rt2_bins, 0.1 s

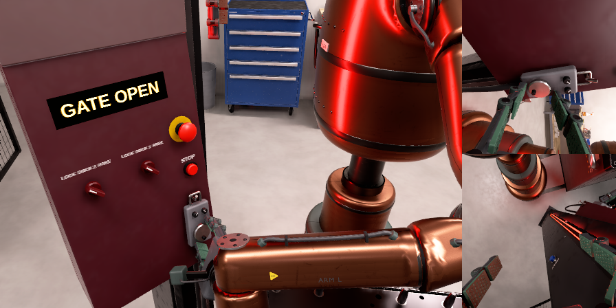R 427 52 1311, 0 0 -100, 0 100 0, 138. L 410 390 961, 36 -85 -38, -28 -49 83, 51. Camera 293 922 1523, 10 -83 -54, -99 -12 0

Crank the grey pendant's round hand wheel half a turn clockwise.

0 128 128 128 128 128 128 0 128 128 128 128 128 129 160
